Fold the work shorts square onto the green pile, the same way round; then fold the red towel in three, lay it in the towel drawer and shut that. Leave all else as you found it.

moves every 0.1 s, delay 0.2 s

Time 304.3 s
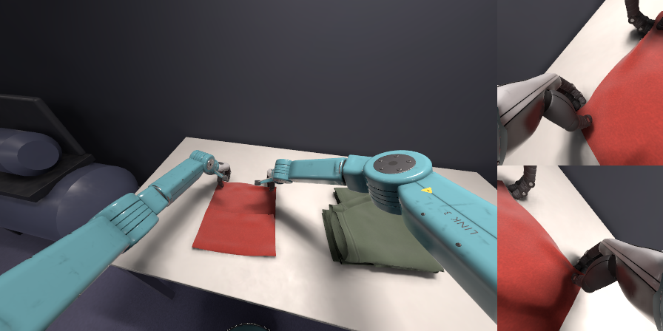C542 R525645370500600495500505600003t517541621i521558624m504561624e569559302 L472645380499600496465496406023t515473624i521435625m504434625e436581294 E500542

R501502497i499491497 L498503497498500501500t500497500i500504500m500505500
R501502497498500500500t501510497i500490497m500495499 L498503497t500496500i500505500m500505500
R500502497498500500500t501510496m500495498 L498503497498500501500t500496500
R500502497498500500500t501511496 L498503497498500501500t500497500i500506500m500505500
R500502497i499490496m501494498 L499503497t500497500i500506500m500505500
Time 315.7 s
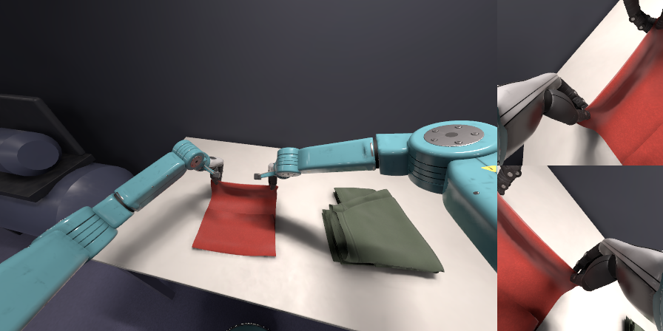C542 R523625356499600494500506600001t517539623i521556625m504555624e581543301 L468624363499600498467498406001t514465625i520449626m504448626e413585286 E500542

R496491478501500500500 L495491476502499498500
R497493478 L495492476503499499500
R497496478501500501500 L496495476503500499500e482502486
R497498477501500501500 L496498476503500499500
R497500477 L496501476502499499500
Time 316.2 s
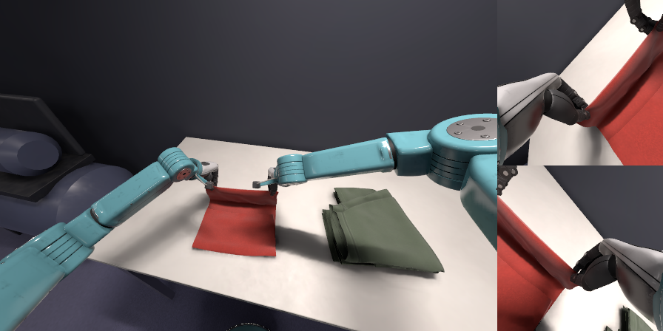C542 R521621345498600497500503600001t517539623i521556625m504555624e585540300 L466620351502600504468504405001t514464625i520449626m504448626e404587279 E500542

R497502477501500500500 L495502475502499499500
R497504477501500500500 L495504475503499499500
R497505476501500500500 L496506475503499499500
R497506477501500500500 L496507476503499498500t503476491
R497507478501500501500 L495507477
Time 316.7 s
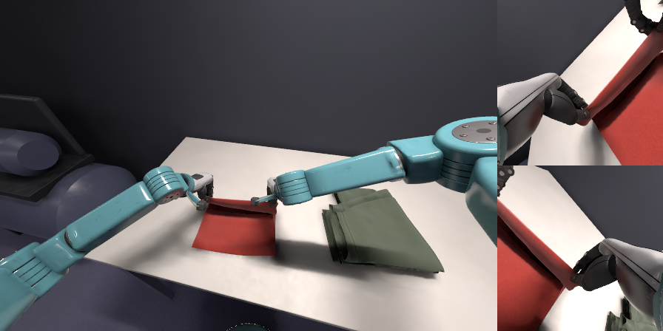C542 R519622333497600499500501600001t517539623i521556625m504555624e587542299 L464621339504600509470510405001t514464625i520449626m504448626e396590269 E500542

R497508478501500501500 L495508478502500499500
R498509479501500500500e497507501 L496510478503499499500
R498511480501500500500e493507502 L496512478503499499500
R497513480501500500500e494511502 L496514479503499499500
R498515481502500500500e494515501 L497516480503499499500
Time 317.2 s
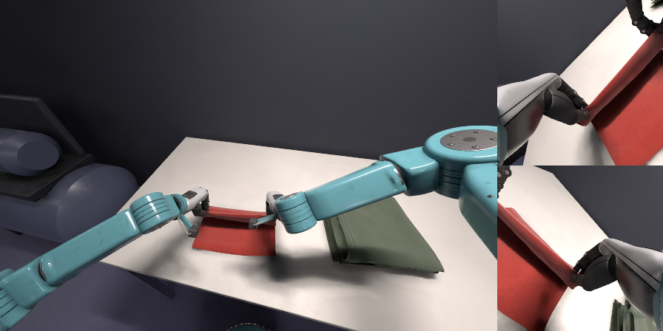C542 R518626322496600501500499600001t517539623i521556625m504555624e585546300 L462626327507599514472515405001t514464625i520449626m504448626e390592258 E500542

R498516482 L497517481503499498500
R498517482501500501500i499489496 L497518482503500498500
R498518484501500501500 L496519484503500499500
R498517486 L497519486503499499500
R498516488501500500500 L498517488
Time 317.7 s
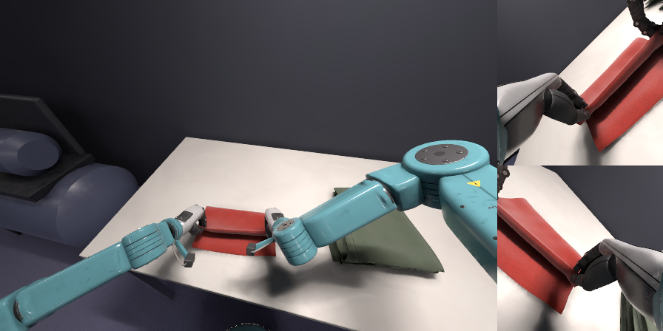C542 R516635313495600504500496600001t517539623i521556625m504555624e582554300 L461634318509598519473521406001t514464625i520449626m504448626e387594247 E500542

R499514490 L498515490501500500500
R499511493 L498511493501500500500e498500493
R500506497 L499507496e498499496
Le499499499
hold
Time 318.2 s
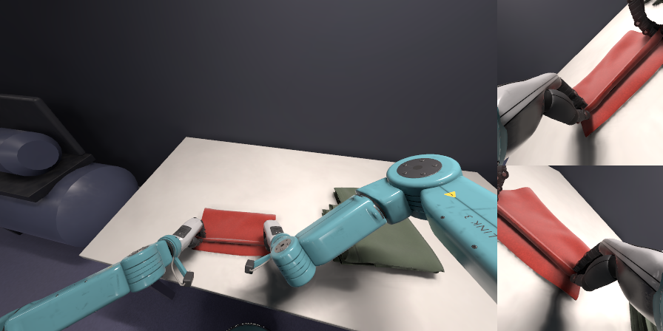C542 R515641308495600505500495600001t517539623i520556625m504555624e580560299 L460641313510597522474524406001t514464625i520449626m504448626e386595241 E500542

hold
Lm501509495
Rt500515494i500490496 Lt502481494i500512495m501506496
Rm500496499 Lt501490497i501500499m500501498
Rt500515495 Lt501497499i500495500m500497499
Rt500514495 Lt500498500i499496500
Lt500499500i499499499m500498499
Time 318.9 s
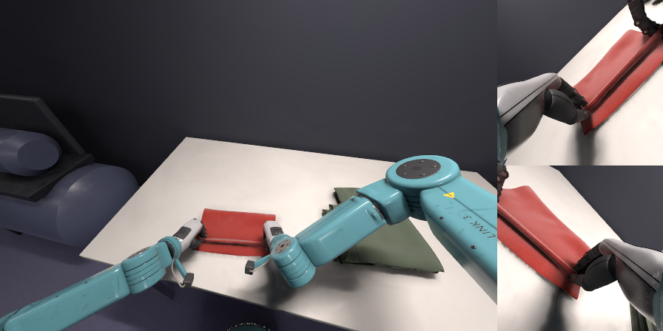C542 R516641308495600505500495600001t517539623i521555625m504555624e580560299 L460641313510597522474524406003t515463625i522444626m504445626e386595241 E500542

Ri499491497 Lt500500499i499499498m500498499
R500500499t500510497i499494498m501498499 L500499500t500501499i499499498m500497499
R500500498t499501499i500500499m500502500 L500499499t500502499
R500500497t498495501i500505500m500506501 L499499498t500505499i500496499m500496500
R499500496i500504501m500504501 L499500496t500505500i501496501m500496501
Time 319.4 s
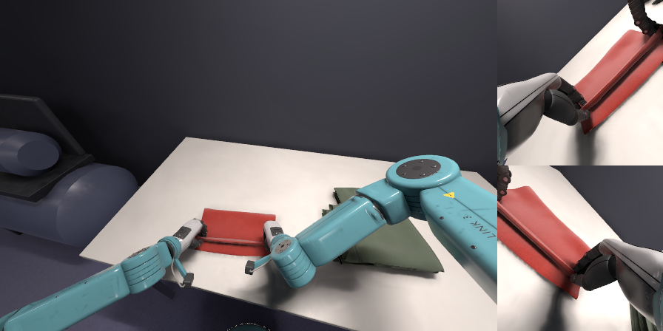C542 R516641308495600505500495600003t517538624i521556625m504556624e580560299 L460641313510597522474524406007t515464624i520442624m504442625e386595241 E500542

R499500496t498491501i500508501m500508501 L500500496t500506501i501495501m500495501
R499500495499500500500t500496500i500503500m500503500 L500500495498500500500t500505501i500496501m500496500
R499499493498500500500t500493500i500506500m500506500 L499499494496500501500t500505500i500496500m500495500
R499498492497500500500t500499500i500501500m500501500 L499499492495500502500t500502500i500498500m500498500
R499498490497500500500t500494500i500505500m500506500 L500499490494500502500t500504500i500496500m500496500
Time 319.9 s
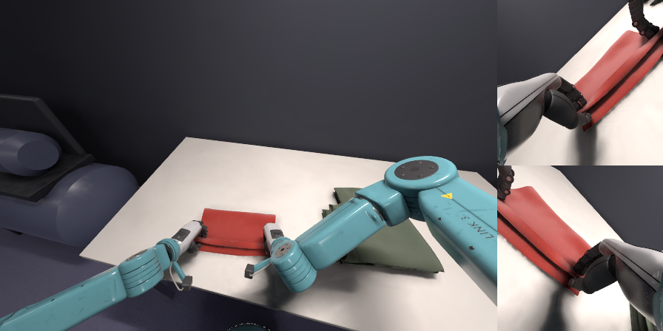C542 R515641305495600504500496600019t515530624i521564625m504564625e579561299 L459641310509598520474521406021t515471624i521435625m504435625e385594241 E500542

R499499489497500500500t500498500i500501500m500502500 L499499488494500501500m500498500
R498499485497500500500t500495500i500505500m500505500 L498499486495500501500t500504500i500496500m500496500
R498499484497500500500t500498500i500502500m500501500 L499499484495500501500
R498498486497500500500t500496500i500504500m500504500 L499498487496500501500t500503500i500497500m500497500
R499497491t500498500i500502500m500501500 L499497491497500501500m500498500
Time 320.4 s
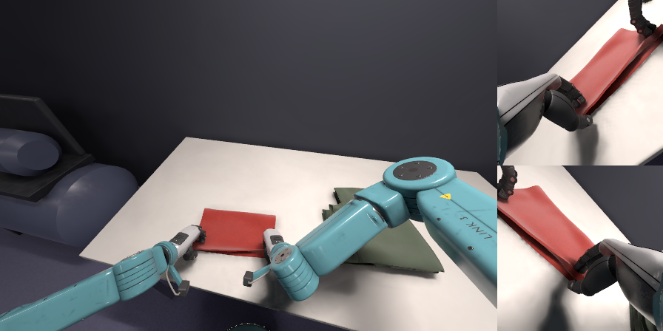C542 R515640299495600498500502600030t515525625i521569625m504569625e579561299 L459640304507599510473512404031t515476624i521430625m504430625e384593241 E500542

R499493495t500496500i500503500m500504500 L499493495t500503500i500497500m500497500
R500490497t500498500m500502500 L500489497
R500486498t500497500i500503500m500503500 L500485499t500503500i500498500m500498500
R500485499i500502500 L500484499i500498500m500498500
R500486500t501498500i500502500m500502500 L500486500
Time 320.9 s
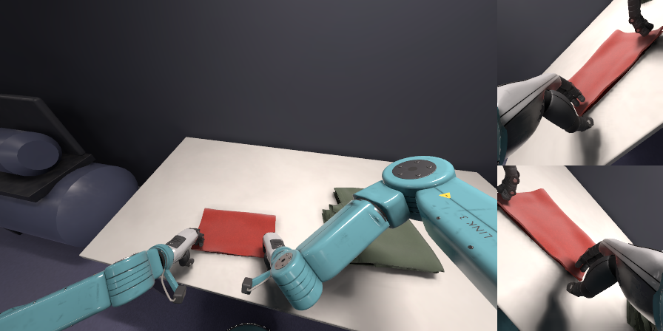C542 R514636296495600497500503600037t515521624i521573626m504573625e578560300 L458636301506600508473509404038t515480624i521427625m504426625e383591241 E500542

R500489500 L500489499
R500493500 L500493500
Rt500499500
hold
hold
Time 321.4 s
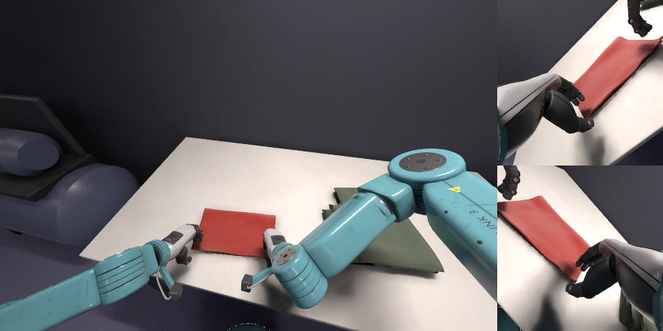C542 R514631295495600497500503600041t515519624i521575626m504575625e579557300 L458631300506600508473509404041t515481624i521425625m504425625e382590242 E500542

R500501506499500500500t500499500i500501500m500501500 L501500506499500500500t501502500i500499500m500499500
R499501514t500498500i500502500m500502500 L503500514498500501500t500503500i500498500m500498500
R499500522499499500500t500498500i500502500m500502500 L505500522497500502500t500503500i500498500
R499500527498499499500t500498500i500502500m500502500 L506500528496500502500i500498500m500498500e514506526
R499500531498499499500t500497500i500503500m500503500 L507500532496500502500t500503500i500497500m500497500e516504529
R499500534498499499500i500502500m500502500 L507501534495500502500e518504530
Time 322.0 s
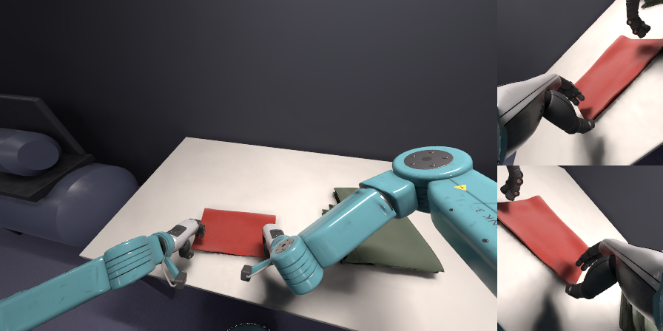C542 R514631302496600495499505600045t515517624i521577626m504577625e581554300 L460631307504600504473505404045t515483624i521423625m504423625e386593250 E500542

R499500535498498499500t500496500i500503500m500503500 L507501535495500502500t500503500i500497500m500497500e520503530
R499501535498498499500t500498500 L507500536495500502500
R499500535498499499500t500496500i500504500m500504500 L508500536496500502500t500504500i500496500m500497500
R499500534498499499500t500498500i500502500m500502500 L508500535496500502500t500502500i500498500
R498500532498499499500t500496500i500504500m500503500 L507500533496500502500t501504500i500497500m501496500
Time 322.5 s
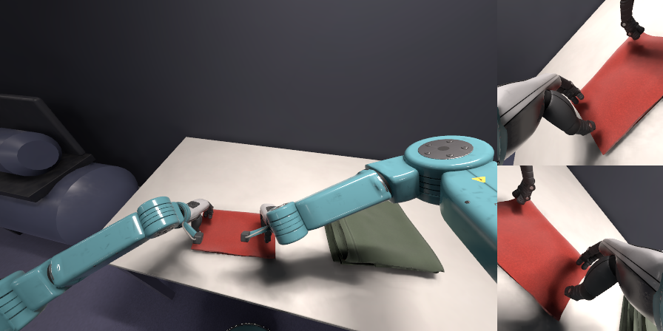C542 R514632319498600491497509600052t515513624i521580626m504581625e581549301 L463632324500600495473496404052t515487624i521419625m504419625e397594265 E500542

R498500530499499499500t500498500i500502500 L506500530496500502500t501502500m501498500
R499500524499499499500t500497500i500503500m500503500 L505500524497500501500t500503500i500497500m500497500
R500500518 L503500518498500501500t500502500
R500500510 L501500510m500499500
L501500503
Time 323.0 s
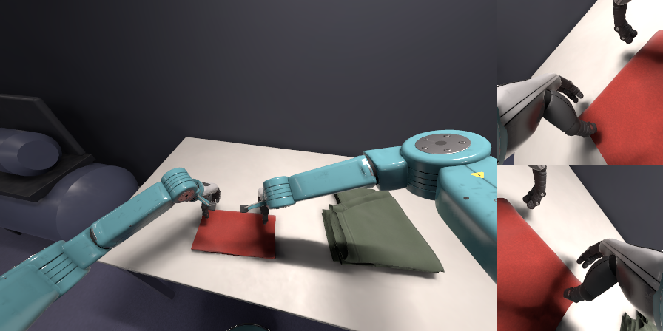C542 R513632334500599487496513599061t515509625i521585626m504585625e578548301 L466632339497599488473488404061t515491624i521415625m504415625e406592276 E500542

hold
hold
hold
R500503499 L499502500
R500505499 L499505500
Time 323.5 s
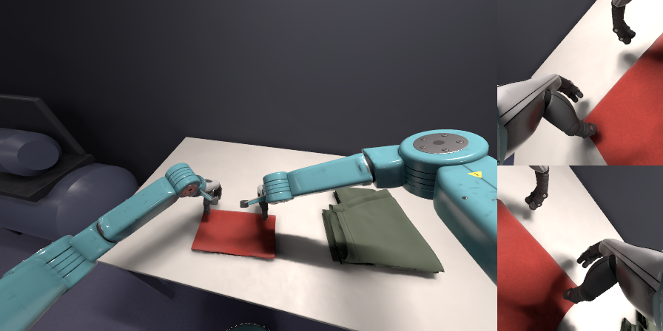C542 R513632336500599487495513599062t515508625i521586626m504586625e578548302 L467632341497599488473487404062t515492624i521415625m504414625e407592276 E500542

R500508499 L500509499501500500500
R500510498 L500511499
R500513498501499500500 L500512498
R499513498 L500513499
R499513498501500500500 L500513499501500500500
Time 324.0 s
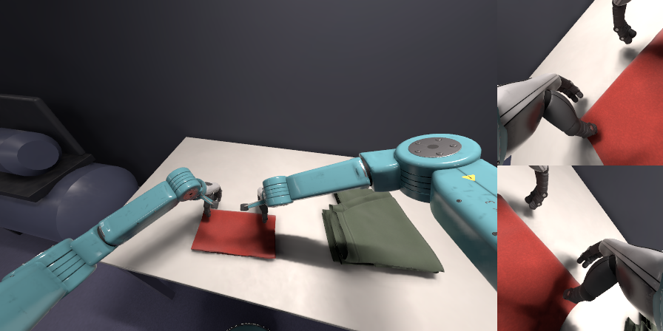C542 R513636335500599488495512599062t515508625i521586626m504586625e578551301 L467636340497599489473488404062t515492624i521415625m504414625e407594275 E500542

R500513498 L499513499
R500513498501500500500 L499513498
R500512498 L500512499501500499500
R500510498 L500509500
R500507499 L500507499
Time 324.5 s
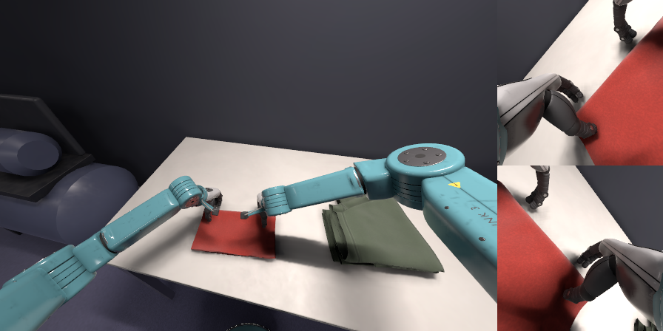C542 R513643334501599489495511599062t515508625i521586626m504586625e576556301 L466643340497599490473489404062t515492624i521415625m504414625e407596272 E500542

L500504499
hold
R500503499500500500500t501500500
hold
Rm501500500
R501503499t501502500i500499500 L500503499t500497500i500502500m500501500
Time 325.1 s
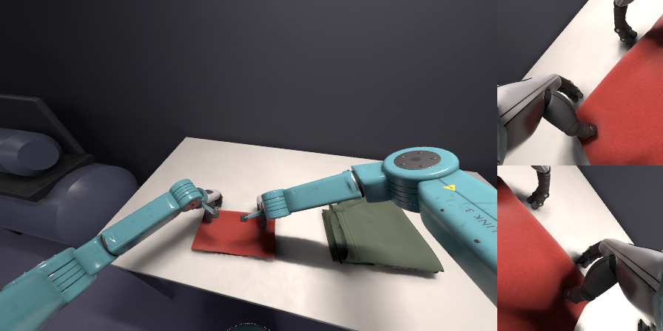C542 R513644334500600490495510599062t515508624i521585626m504586625e576556301 L466644340498600490473490404063t515492624i521415625m504415625e407596272 E500542

R501503498500500500500t501507500i500496500m500497500 L499503498501500500500t501492500i500505500m500502500
R501504497t501513500i500492500m500496500 L499503497t501487500i500508500m500504500
R500503496t501520498i500488499m500493499 L499503497500500500500t501480498i499512499m500507499
R501503497t501516498i500490499m500494499 L499503498499500500500t501483498m500507499
R501503498t501516497i500490499m500492499 L499503498t501484497i500509499m500508499
R501503499499500500500i500493499m500493499 L499503498499500501500t500507501i501497501m500502501
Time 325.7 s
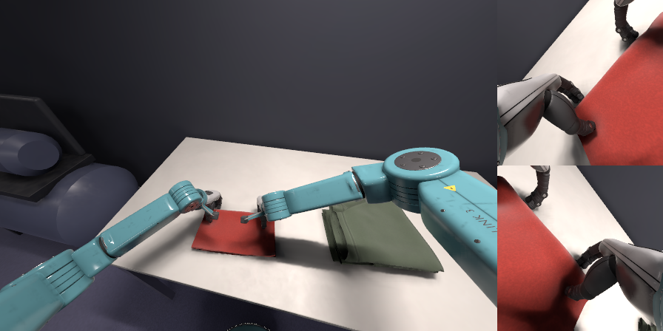C542 R513644333500600490495510599043t515520624i521576625m504580625e577557301 L466644339498600491473490404043t515481624i521425625m504420625e407597271 E500542

R501503498t501506500i500496500m500494500 L499503498t500509502i501495501
R501503499499501499500t501502500 L499503498499500500500t500506502i500498501
R501503498499501499500t500499501m500498501 L499503497499500500500t500503501m500502500
R501503497499500500500m500498501 L498503496498500500500t500501500i500501500m500501500
R501503497498500500500t500498501 L499503496t501493499i500505499m500503499
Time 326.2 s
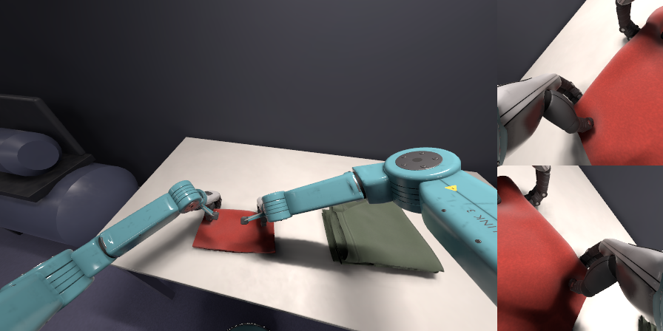C542 R513644332501599488495512599026t516529623i521569625m504572624e576557301 L466644338497599489474489404040t515479624i521425626m504424625e406596271 E500542

R501503497t500502501i500497500m500497500 L499503496498500501500t501486497i500510498m500505499
R500503497498500499500t500503500 L499503497t502481496i499512498m500506499
R501503496498500500500t501508499i500493499m500495499 L499503498498500501500t502483496i499510498m500506499
R501503496498500500500t501510497i500491498m500494498 L499503498t501486497i500508498m500505499
R501503497497500500500t501512496i499490497m500494498 L500502498498500501500t500490497i500507498m500505499
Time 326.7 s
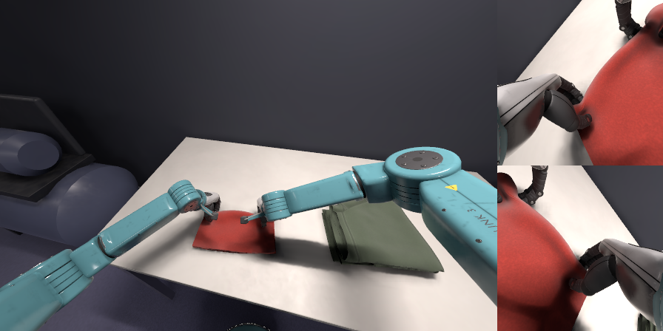C542 R513644331501599486495514599022t515531623i521568625m504569625e577556301 L465644337496599486474486405021t516468622i521435624m504430624e406596271 E500542

R501503498497500499500t501511497i499491498m500495499 L499503497497500501500t500490497i500507498
R501503498497500499500 L499503498497500501500i500507499m500504500
R501502497497500500500t501509498i500492498m500496500 L499502498497500501500t501491498m500504500
R501502497497500500500t501510497i500491497m500495499 L499503497497500501500i500507499
R501503497t501510497i500490497 L498503497t501490497i499508498m500505499
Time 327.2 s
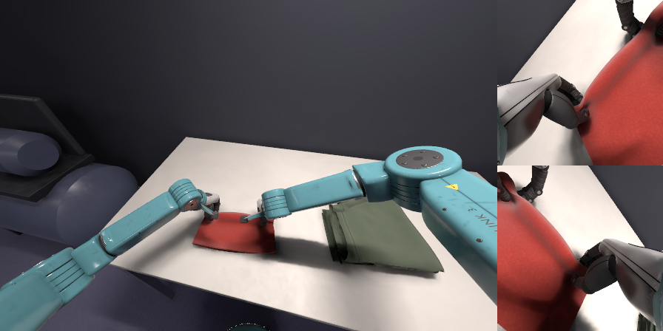C542 R513644329501598481495519598010t516538621i521562624m504563624e577556301 L465644335495598482474482405010t516462621i521438624m504435624e407596272 E500542

R500503497t501510497m500495499 L498503496i499509498
Lt500490497m500505499
R501503497i499490497 Lt500489497
Rt501511496i499489497m500495498e498498501 Li500509497m500505499
Lt501488496i500510497
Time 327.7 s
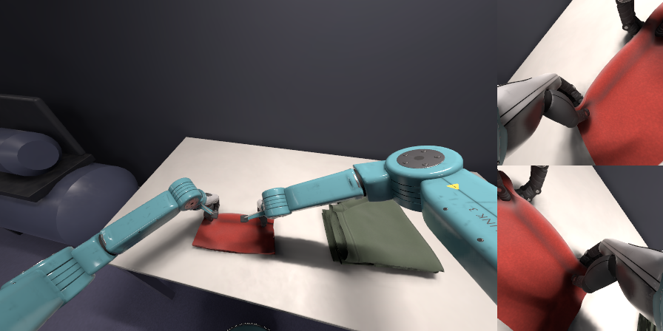C542 R513644328501598480495520598007t516539622i521562624m504562625e577556301 L465644334495598481474480406008t516461622i520440624m504437624e407596272 E500542

L499504498m500505498
Rm500495498 Lt500487496i500511497m500505498
Lt500487495
Lm500506498
Li499511496
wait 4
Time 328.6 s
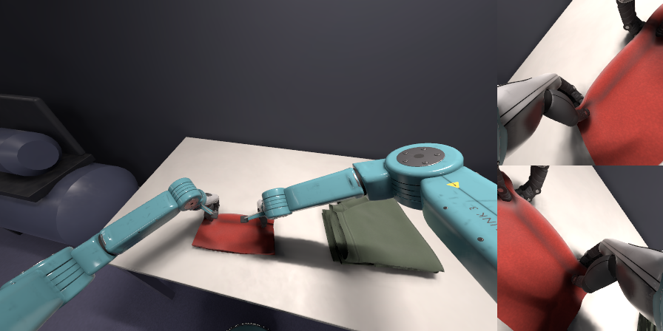C542 R513644328501598480495520598007t515539622i520561625m504561624e576555301 L465644334495598481474480406006t517461623i521440625m504439625e407596272 E500542

hold
R501499498 L498500498
R501494498 L498495498
R501488498i500489496 L499488498e495494503
R500482498t502512496m500495498 L499483498
R500479498 L499479497
R500478497501499500500 L499478497501500500500
R500477496503499500500 L499477496503499499500t501487495
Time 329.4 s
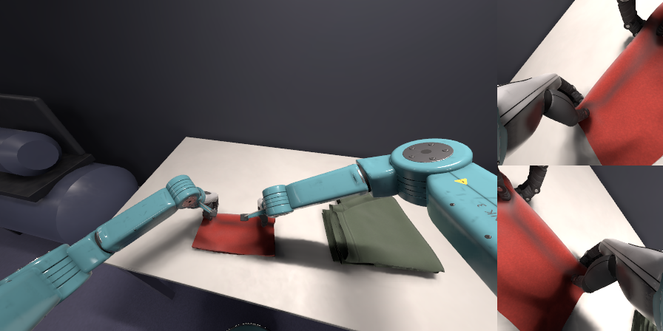C542 R513639327501598479495521598006t516539622i521561625m504560624e578552301 L465639333494598480474480406005t517460622i521441625m504440624e405594273 E500542

R500476495504499500500 L499476495504498499500
R499476493505498500500 L498476493505498499500
R499477492505498500500 L499477493505498499500
R500478493505498501500 L499478493505498499500
R501478495506498501500 L500478494505498499500
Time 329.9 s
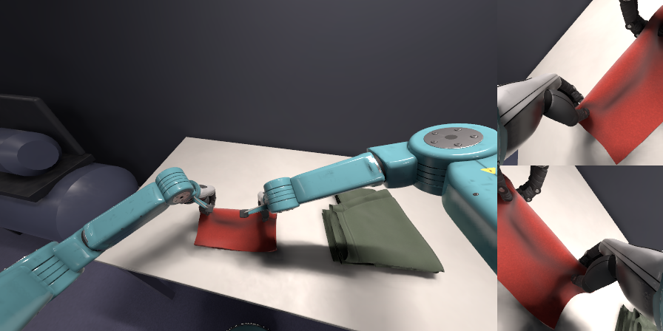C542 R513626324501599486493514599006t516539622i521561625m504560624e581543301 L464626331496599487476486404005t517460622i521440625m504440624e401591272 E500542

R501479496505498501500 L501479496505498499500
R502480498505498500500 L501481497505498499500
R504481500504499500500i499488496 L503481499504499499500
R506482502504499500500 L506481500504499499500
R509483505504499500500 L509482501504499499500
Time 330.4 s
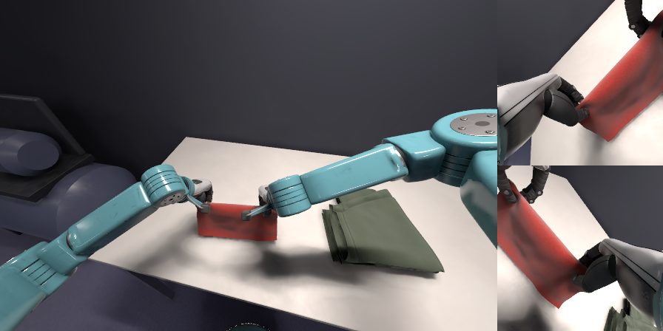C542 R513615323500600495489505599006t516540622i521561625m504560624e585537300 L465615328499600496479496402005t517460622i521440625m504440624e400590273 E500542

R511483508505498501500i500488496 L510483502504498499500i500511496
R513483509504498501500 L512483503504498499500
R515483511504499500500 L514484504504499500500
R515485512504499500500m500495498 L515486504504499500500
R515487513504499500500 L514487505504499499500
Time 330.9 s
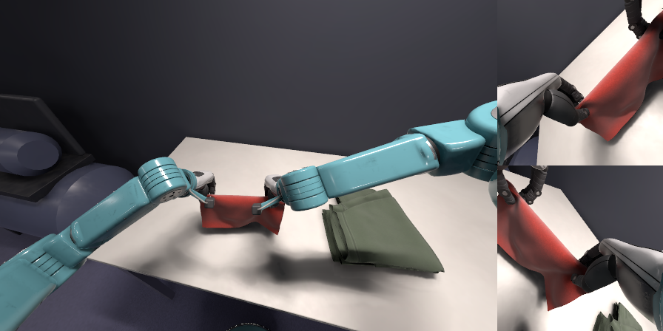C542 R519606326499600503487497599006t516540622i521562625m504560624e592532296 L470606330501600503482503402005t517460622i522440625m504440624e405589278 E500542

R513490511503499500500 L512490504503499499500
R510493508502499500500t501512496 L509493504502499500500
R505497505 L505496502
R502499502501500500500
Ri499487496
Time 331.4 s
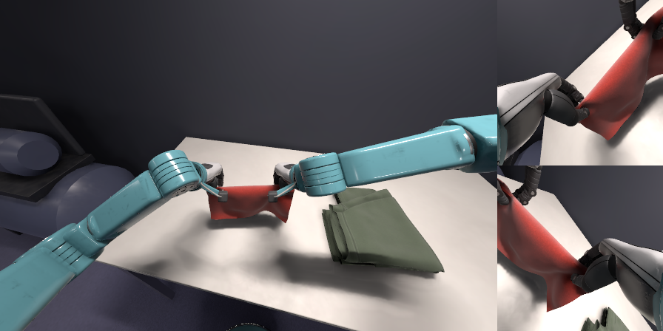C542 R525601332499600508485492599005t516540622i521562625m504560625e598530292 L476601332501600508484508402005t517460622i522440625m504440624e410589282 E500542

Rm501494498
hold
hold
Rt501513495i500486495
hold
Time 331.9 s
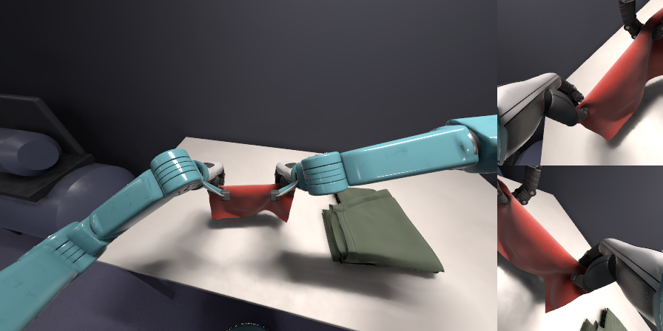C542 R525601332499600509485491598005t516540622i520562626m504560625e598530292 L476600332501600508484508402005t517460622i522440625m504440624e411589282 E500542

hold
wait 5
B496500499
B489501497
B481502496
B473503494
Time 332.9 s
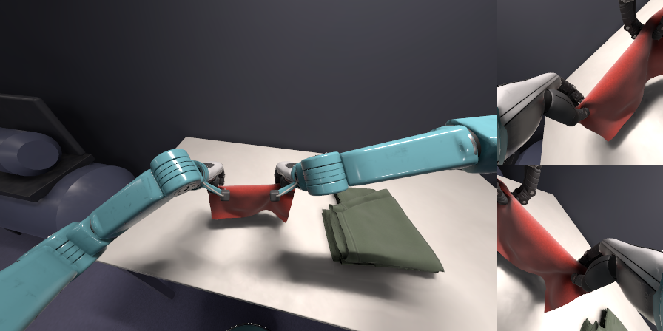C542 R525601332499600508485492599005t517540622i521561626m505560625e598530291 L476601332501600508484508402005t517460622i522440625m504440624e411589280 E500542

B466504492
B459505490
B453506489
B447506488
B442507487
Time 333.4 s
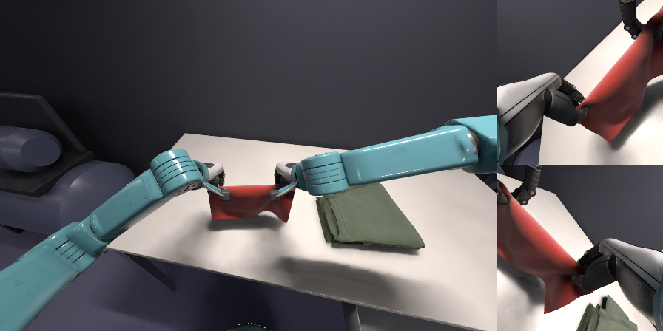C542 R525601332499600509485491599005t517540622i521561626m505560625e598530289 L476601332501600508484508402005t517460622i522440625m504440624e410589279 E500542

B438507486
B435508485
B433508485
B431509484
B430509484
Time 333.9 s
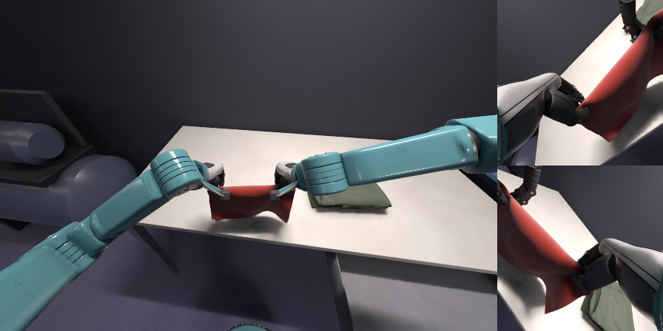C542 R525601332499600509485491598005t516540622i521561626m505560625e598530288 L476600332501600508484508402005t517460622i522440625m504440624e410589278 E500542

B430509484
B431508484
B433508484
B436508485
B439507486
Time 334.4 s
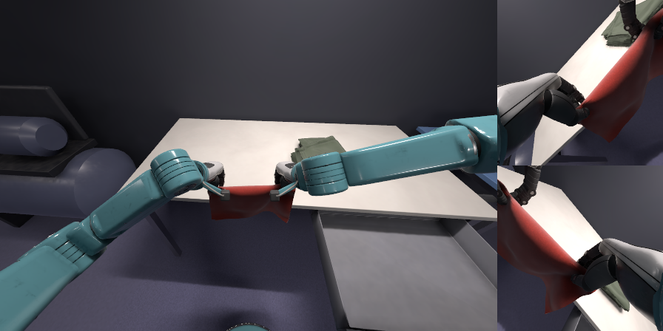C542 R525601332499600509485491598005t516540622i521561626m505560625e598530288 L476600332501600508484508402005t517460622i522440625m504440624e411589279 E500542

B443507487
B449506488
B455505490
B461504491
B468504493
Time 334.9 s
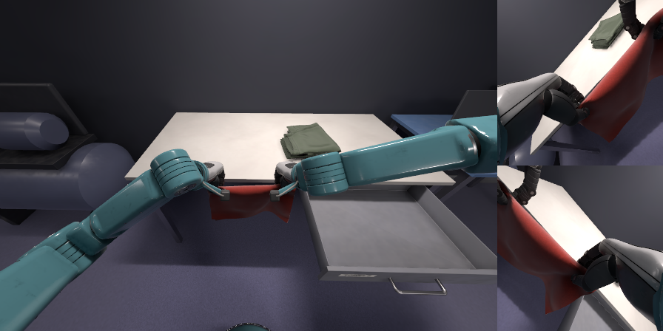C542 R525600332499600509485491598005t516540622i521561625m505560625e598530290 L476600332501600508484509402005t517460622i522440625m504440624e411589280 E500542

B475503494
B483502496
B490501498
B497499499
B501494500
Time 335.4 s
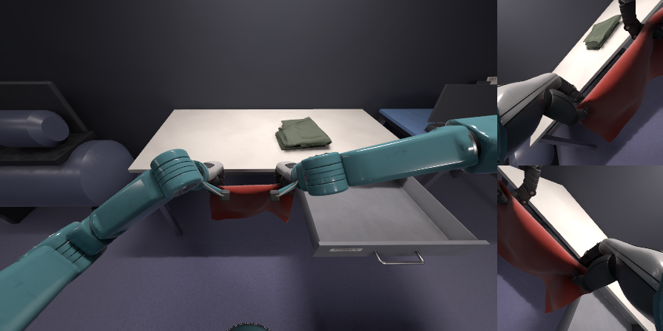C542 R525600332499600509485491598005t516540622i521561625m505560625e598530292 L476600332501600508484509402005t517460622i522440625m504440624e411589282 E500542

B502486500
B501478500
B501470500
B502463500
B502457499
